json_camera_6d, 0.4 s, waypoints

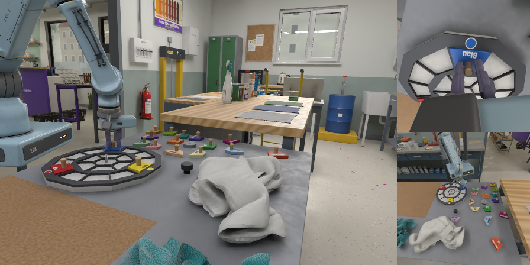R -280 35 809, -7 95 31, 89 -8 45, 18. Base. Camera 268, 3 -97 -23
{"arm": {"position": [-0.280, 0.035, 0.809], "rotation": [-0.450, -0.308, 0.838, 0.890, -0.083, 0.448], "gripper": 0.018}, "base": [0.000, 0.000, 0.000]}

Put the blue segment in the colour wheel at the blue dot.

{"arm": {"position": [-0.281, 0.034, 0.808], "rotation": [-0.452, -0.308, 0.837, 0.889, -0.083, 0.449], "gripper": 0.025}, "base": [0.000, 0.000, 0.000]}
